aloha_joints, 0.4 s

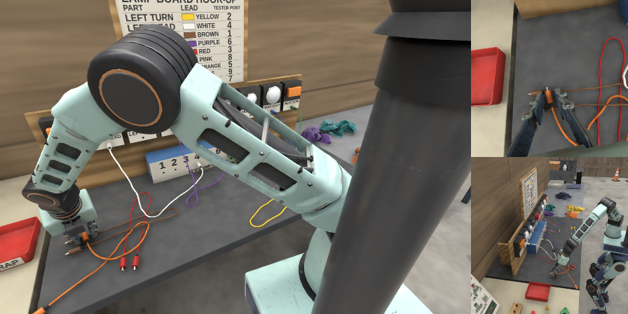R joints -73 47 -18 89 -11 27 53, 417 524 31, 42 14 -90, 31 -95 0, 28. Torso joints 360. Base. Camera -158 268 558, 81 -28 -52, -33 -94 -1
[-1.275, 0.819, -0.312, 1.548, -0.189, 0.473, 0.933, 0.20, 0.360, 0.000, 0.000, 0.000]

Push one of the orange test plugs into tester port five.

[-1.275, 0.819, -0.312, 1.551, -0.189, 0.472, 0.932, 0.00, 0.360, 0.000, 0.000, 0.000]
